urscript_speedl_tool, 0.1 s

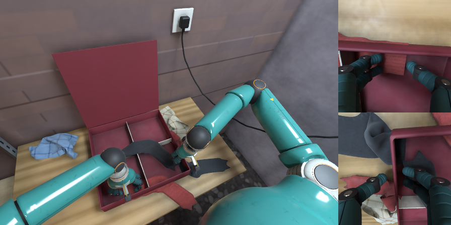R 112 659 322, -6 98 20, -92 2 -39, 27, tips 0 -22 145, 12 21 147, -12 22 146. L -103 684 189, 8 100 -5, -91 5 -41, 41, tips 0 30 145, 12 -29 147, -12 -29 146. Base. Camera 1447, 6 75 65, 100 -8 0

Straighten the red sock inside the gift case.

speedl(in_tool([0.000, 0.000, 0.000, 0.00, 0.00, 0.00]), a=5) # right
rq_move(198) # right
set_thumb([0.000, 0.019, 0.000]) # right
set_index([0.000, -0.019, 0.000]) # right
set_middle([0.000, -0.029, -0.001]) # right
speedl(in_tool([0.000, 0.000, 0.000, 0.00, 0.00, 0.00]), a=5) # left
rq_move(172) # left
set_thumb([0.000, 0.000, 0.000]) # left
set_index([0.000, 0.000, 0.000]) # left
set_middle([0.000, 0.000, 0.000]) # left
set_base([0.000, 0.000, 0.00])
